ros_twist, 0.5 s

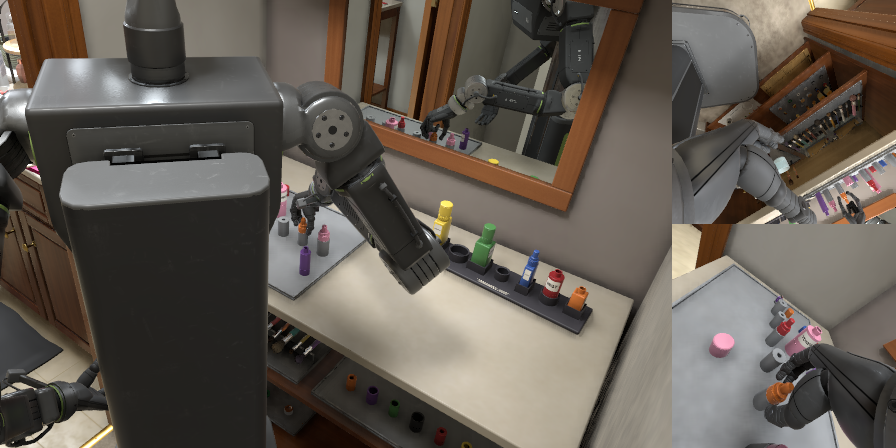R 430 -292 879, 0 0 -100, 96 28 0, 32, tips 13 17 105, 20 61 105, 6 61 106, -8 33 56, -18 33 50. L 146 114 815, 64 -73 22, -5 25 97, 81, tips 13 10 103, 18 -89 104, 3 -90 105, -11 -90 102, -24 -88 86. Base. Camera -620 -2 1621, 78 -28 -56, -28 -96 8

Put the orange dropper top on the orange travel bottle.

right_twist: {linear: {x: 0.000, y: 0.000, z: 0.000}, angular: {x: 0.00, y: 0.00, z: 0.00}}
right_gripper: {position: 0.004}
right_thumb: {thumb_x: 0.000, thumb_y: 0.013, thumb_z: 0.000}
right_index: {index_x: 0.000, index_y: -0.014, index_z: 0.000}
right_middle: {middle_x: 0.000, middle_y: -0.017, middle_z: 0.000}
right_ring: {ring_x: 0.000, ring_y: 0.000, ring_z: 0.000}
right_little: {little_x: 0.000, little_y: 0.000, little_z: 0.000}
left_twist: {linear: {x: 0.000, y: 0.000, z: 0.000}, angular: {x: 0.00, y: 0.00, z: 0.00}}
left_gripper: {position: 0.081}
left_thumb: {thumb_x: 0.000, thumb_y: 0.000, thumb_z: 0.000}
left_index: {index_x: 0.000, index_y: 0.000, index_z: 0.000}
left_middle: {middle_x: 0.000, middle_y: 0.000, middle_z: 0.000}
left_ring: {ring_x: 0.000, ring_y: 0.000, ring_z: 0.000}
left_little: {little_x: 0.000, little_y: 0.000, little_z: 0.000}
cmd_vel: {linear: {x: 0.000, y: 0.000}, angular: {z: 0.000}}
